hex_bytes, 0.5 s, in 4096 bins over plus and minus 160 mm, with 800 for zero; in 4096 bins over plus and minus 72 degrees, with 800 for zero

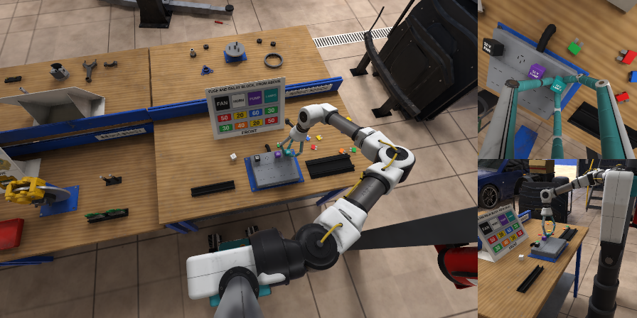R 252 1059 512, -15 98 -12, 97 17 15, 25, tips 0 -16 198, 18 10 198, -18 11 199. Base. Camera 1136, 0 91 41, 100 1 0

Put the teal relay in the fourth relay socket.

800800800800800800D718007CE80A8EE83984270384A84D800800800
